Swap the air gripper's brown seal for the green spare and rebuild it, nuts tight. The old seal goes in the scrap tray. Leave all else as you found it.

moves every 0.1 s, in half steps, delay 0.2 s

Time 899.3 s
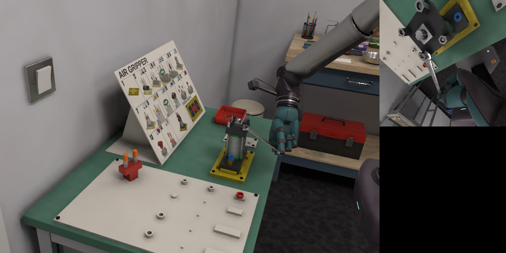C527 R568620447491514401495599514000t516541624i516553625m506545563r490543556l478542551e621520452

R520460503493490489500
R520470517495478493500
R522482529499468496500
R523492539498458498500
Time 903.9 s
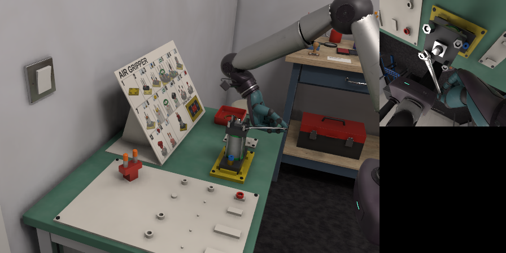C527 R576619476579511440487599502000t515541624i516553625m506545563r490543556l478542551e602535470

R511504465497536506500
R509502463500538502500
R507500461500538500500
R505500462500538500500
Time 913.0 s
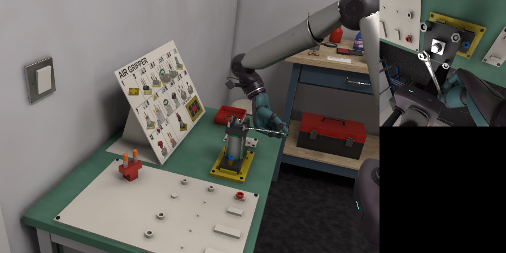C527 R576620473570515430483598504000t514541624i516554625m506545563r490543556l478542551e606533469

R505498480500516500500
R503498480500514500500
R503498480500514500500
R503498480500514500500
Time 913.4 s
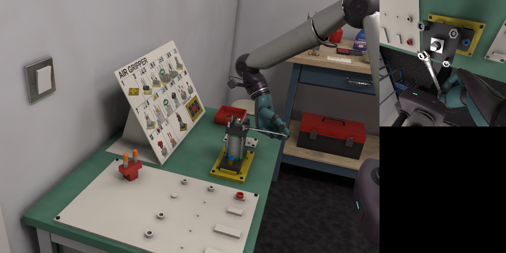C527 R576620470564516424483598506000t514542624i516554625m506545563r490543556l478542551e608531468

R501498480500514500500
R501498480500514502500
R501498480500514502500
R501498480500514502500
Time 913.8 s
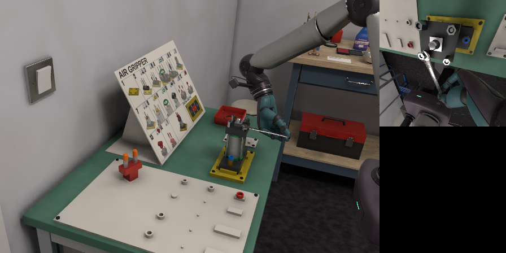C527 R576620468558515420484598507000t514542624i516554625m506545563r490543556l478542551e609530467

R501498480498516500500
R499500480498516500500
R499500480500516500500
R499498480500514500500
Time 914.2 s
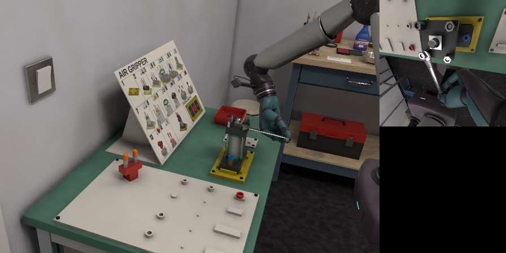C527 R576620465551515415484598508000t514542624i516554625m506545563r490543556l478542551e611529466

R499498480500514500500
R502500500500496500500
R501500506
hold
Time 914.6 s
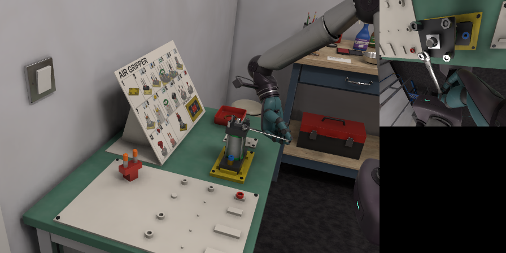C527 R576620463545515412485598510000t514542624i516554625m506545563r490543556l478542551e612528465

hold
hold
hold
R501498494500504502500
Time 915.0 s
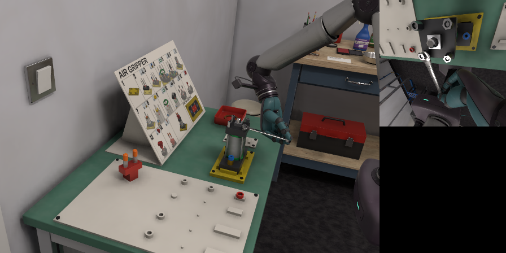C527 R576621464548515414485598509000t514541624i516554625m506545563r490543556l478542551e611529466

R500496488500508502500
hold
hold
R501498494
hold
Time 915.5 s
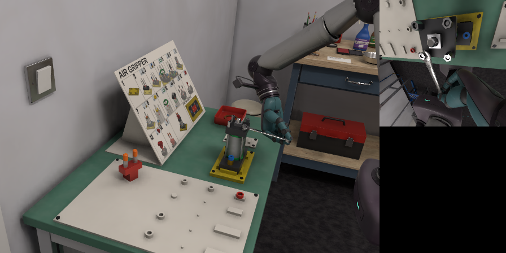C527 R576620463545515412485598509000t514542624i516554625m506545563r490543556l478542551e612528465

hold
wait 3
R501498494500502500500
R499500490500504500500
R500500486500506500500
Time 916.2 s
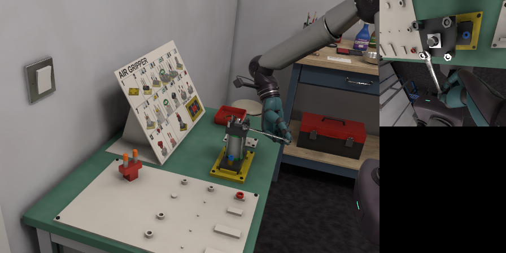C527 R576620463545515412485598509000t514542624i516554625m506545563r490543556l478542551e612528465

R500500484500508500500
R500498484500508500500
R500498484500508500500
R500498484500508500500
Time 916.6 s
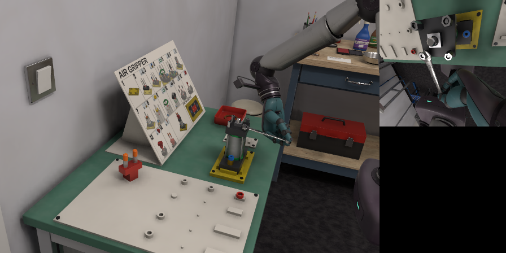C527 R576620462541515410485598510000t514542624i516554625m506545563r490543556l478542551e613527464

R498498484500510500500
R498498484498510500500
R498498484498510502500t502511496
R498498484500508502500
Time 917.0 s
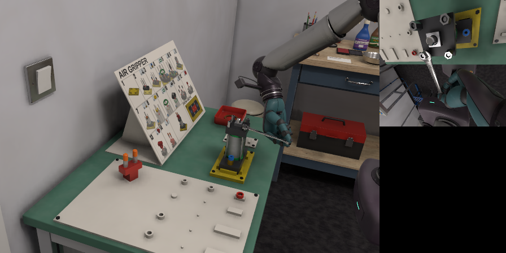C527 R575620460537515408486598511000t514542624i516554625m506545563r490543556l478542551e614527464

R498498484500508500500
R498498484500508500500
R498498484500510500500
R498498484500510500500
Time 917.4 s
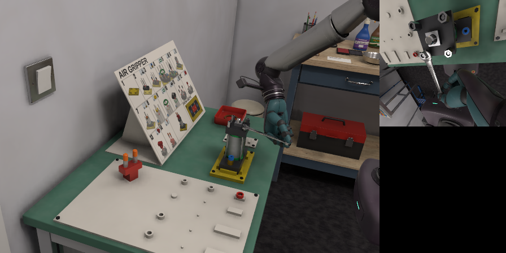C527 R575620459532515407486598511000t514542624i516554625m506545563r490543556l478542551e615526463

R498498484500510500500
R498498484500508502500
R498498484500508502500
R498498486500508500500
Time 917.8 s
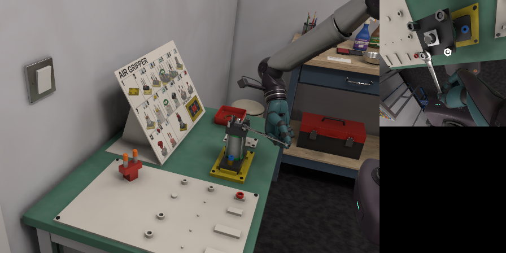C527 R574620457527515405487598512000t514542624i516554625m506545563r490543556l478542551e616525462

R496498485500510500500
R496498483500510500500
R496498483500508500500
R496498485500508500500
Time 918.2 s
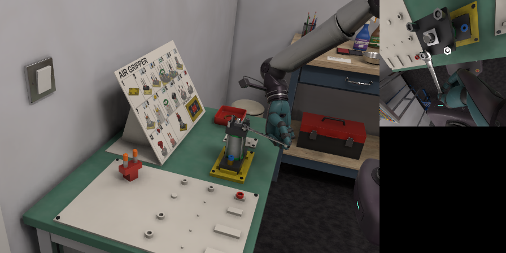C527 R573620456522515404488598513000t514542624i516554625m506545563r490543556l478542551e617524461

R496500485500508500500
R496500485498510502500
R496498483498510502500
R496498483500510500500
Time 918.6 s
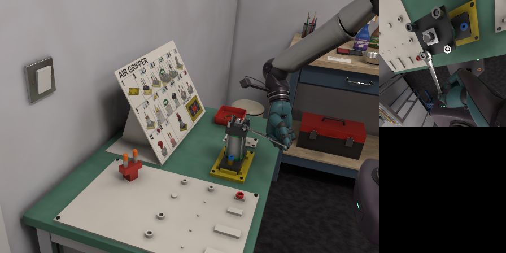C527 R573620455518515403488598513000t514542624i516554625m506545563r490543556l478542551e618524460

R496498485500508500500
R496498485500508500500
R496498485500508500500
R496498485500510500500
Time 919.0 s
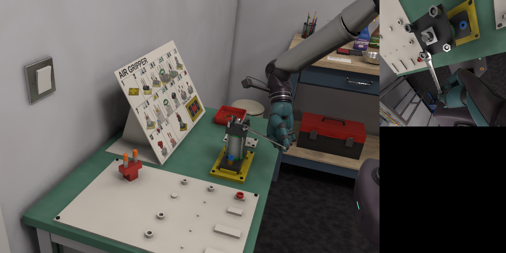C527 R572620453513515402489598514000t514542624i516554625m506545563r490543556l478542551e619523459

R496498485500510500500t503511496
R494498485500510502500
R494500485500508502500
R494500485500508500500
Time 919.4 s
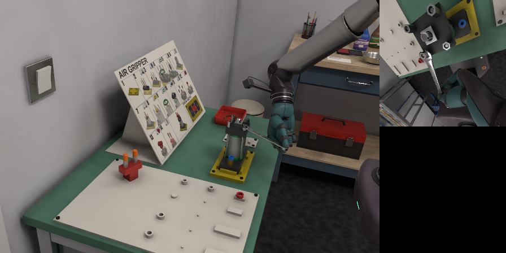C527 R571620452508515401490598514000t515542624i516554625m506545563r490543556l478542551e620522458

R494498485500508500500
R494498485500510500500
R496498487500510500500
R496498487500510500500
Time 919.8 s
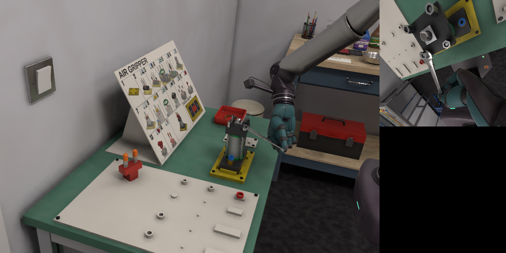C527 R570620451503515401490598515000t515542624i516554625m506545563r490543556l478542551e620522456

R494500487500510500500
R500500498500500500500
hold
hold
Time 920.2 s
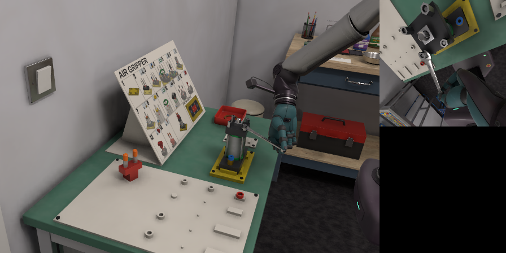C527 R570620450499515401491598515000t515542624i516554625m506545563r490543556l478542551e621521456

hold
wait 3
R495498491500504502500
R494498487500508502500
R494498487
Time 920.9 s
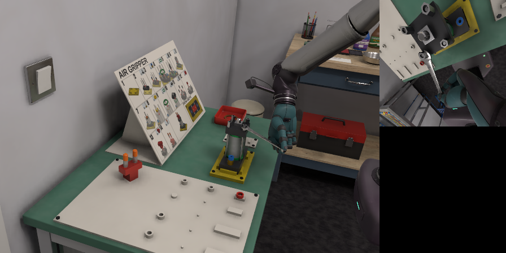C527 R570620450501515401491598515000t515542624i516554625m506545563r490543556l478542551e621522456

hold
hold
hold
hold
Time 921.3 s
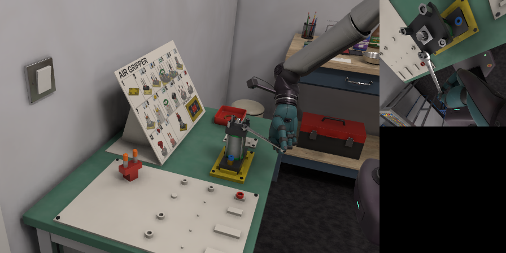C527 R570620450497515401491598516000t514542624i516554625m506545563r490543556l478542551e622521455

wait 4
R497500496500492500500
R500500500500484500500
R506498503498478500500
R509494505498478498500
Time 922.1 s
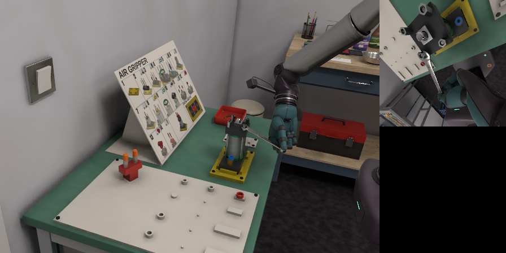C527 R570620450500515401491598515000t515542624i516554625m506545563r490543556l478542551e621521456

R516484500497484496500
R521472497497490492500
R523460493495494489500
R523452495496492487500
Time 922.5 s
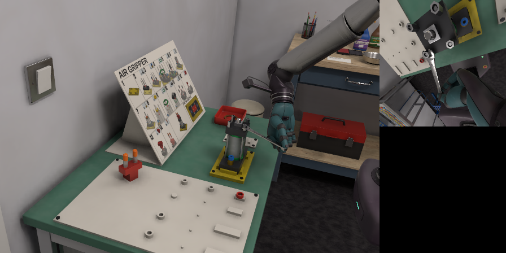C527 R571618451509514401492599513000t516542624i516554625m506545563r490543556l478542551e620522457

R521460507493482493500
R519474523492468501500
R517486537489456507500t499510497
R513490540489454511500
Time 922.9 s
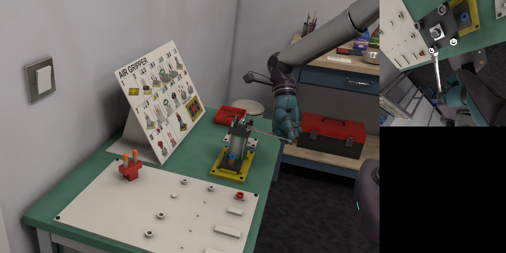C527 R575612451518510402495599509000t518542624i516554625m506545563r490543556l478542551e621522456

R500492512493484509500
R485492476499522504500
R472492448504552501500
R462492437506566499500
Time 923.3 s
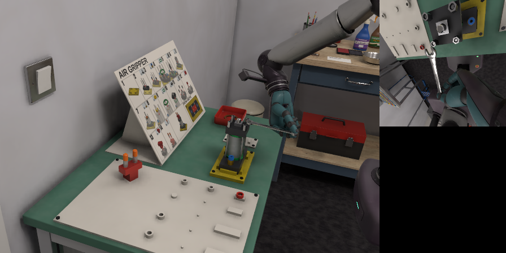C527 R576611455530507405490599504000t517541624i516554625m506545563r490543556l478542551e618523459

R454494436506572497500
R445496439506576497500
R441498444506576497500
R436498449506578497500
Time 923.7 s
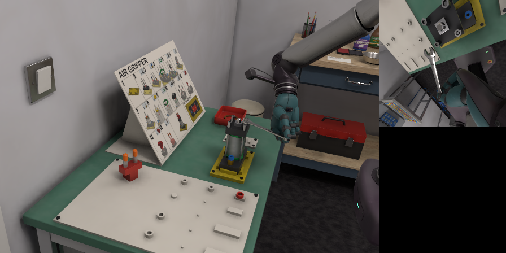C527 R567610444493510401494599511000t517541624i516554625m506545563r490543556l478542551e626519449

R429498457506576499500
R422498464504578499500
R417498471502576500500t498511496i502486495
R412498479500578500500
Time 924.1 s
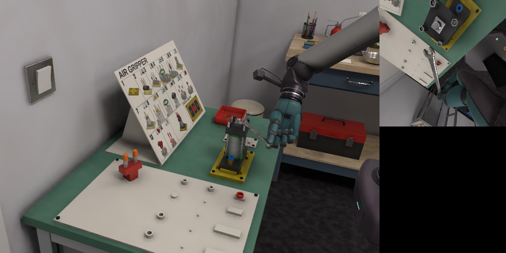C527 R554610437454514412501599515000t517541624i516554625m506545563r490543556l478542551e633516438

R411498489500578502500
R408498494500578502500
R409500504500578502500
R408498512500578502500
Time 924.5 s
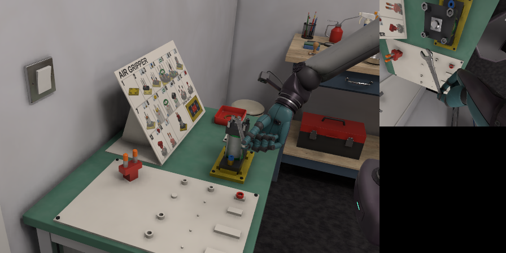C527 R538610435422514439506599514000t516541624i516554626m506545563r490543556l478542551e637515434

R411496521496576503500
R412494529493576505500
R417494538491576505500
R419494546489576505500
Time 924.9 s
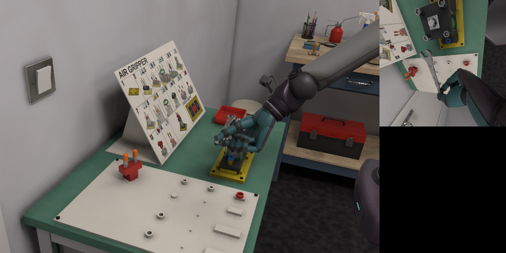C527 R523609440404511475510599509000t515541624i516554626m506545563r490543556l478542551e633516435

R422496555491576505500e426514513
R424500559493576505500
R436508560498574502500
R448514558498570498500
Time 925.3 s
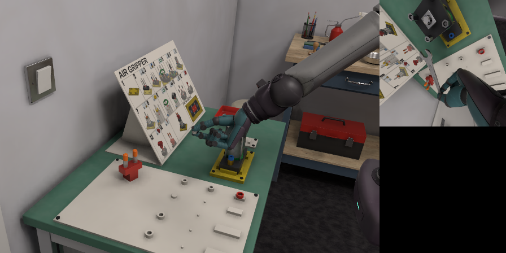C527 R510609449402509516509600500000t515541624i516554626m506545563r490543556l478542551e623518438

R466520546499558496500
R479526536499546496500
R491534521500528498500
R496538512
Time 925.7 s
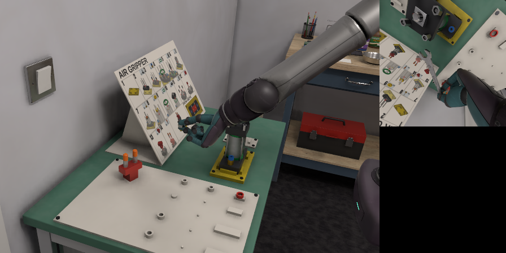C527 R503612459413511548510599495000t515541624i516554626m506545563r490543556l478542551e610521440

R501528504
R502516502500502500500
hold
hold
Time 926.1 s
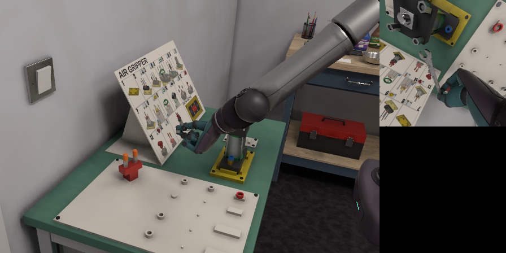C527 R502617460416511553510599495000t515541624i516554626m506545563r490543556l478542551e605524440

hold
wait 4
R503498504
hold
hold
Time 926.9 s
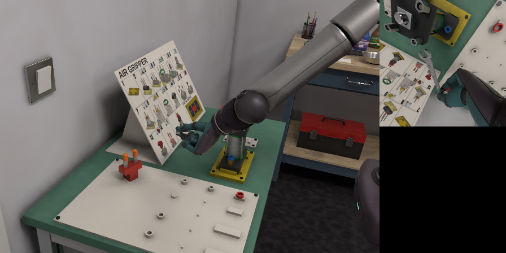C527 R502617460416511553510599495000t515541624i516554626m506545563r490543556l478542551e605524440

hold
hold
R510500503
R515502506502502498500
R519502509
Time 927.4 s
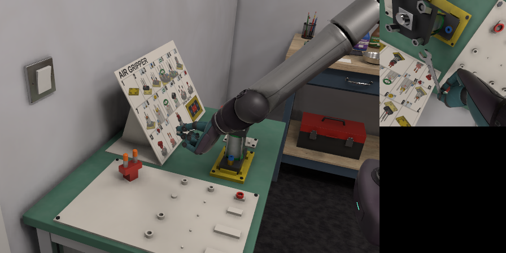C527 R503617461416511553510599495000t515541624i516554626m506545563r490543556l478542551e605524440

R519500510
R519498510500500500500
R519498510
R519498510
